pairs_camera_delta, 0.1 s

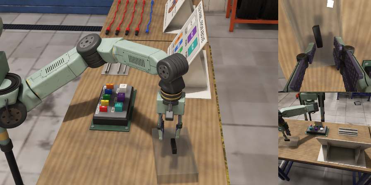R 98 129 1154, 2 82 58, -99 -7 12, 37. Base. Camera 1757, -2 -82 -58

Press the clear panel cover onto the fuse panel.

position x=+8 y=+5 z=-5 rotation rx=-0.5 ry=-4.2 rz=-3.6 grip=+5
